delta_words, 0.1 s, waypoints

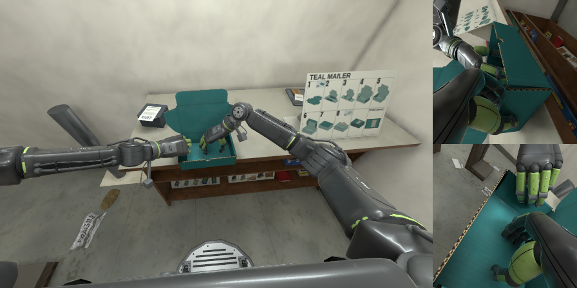R -11 513 408, -1 100 0, -99 -1 -11, 51, tips 16 16 123, 21 82 125, 4 82 125, -13 83 122, -28 85 109. L -138 484 392, 4 75 66, -98 15 -11, 12, tips 15 -22 127, 22 -50 121, 4 -48 118, -13 -60 122, -20 -40 96. Base. Head -4 49. Camera 1350, 0 75 66, 100 0 0

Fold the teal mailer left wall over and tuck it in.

R right 3 down 10 near 1 tipright 1 open 3t500496501i500500500m500500500r500500500l500500500 L left 1 up 1 away 1 tipright 4 close 12t502482497i500504497m502512490r500500500l500500500 B501500500 E497499
